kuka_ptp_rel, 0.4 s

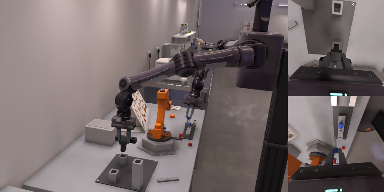R joints 79 54 -120 112 -27 -3 35, 385 -95 930, 7 53 -85, -97 -17 -18, 15. L joints 83 32 -123 41 -58 25 23, 605 385 932, 1 -5 -100, 100 9 0, 35. Torso joints 878. Base. Camera 98 1473 1525, 34 -90 -29, -93 -36 4

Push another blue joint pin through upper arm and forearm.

R: PTP_REL {A1 0.99, A2 -0.19, A3 -0.25, A4 7.83, A5 4.20, A6 -15.49, A7 -9.82}
R: GRIP(0.0)
L: GRIP(0.0)
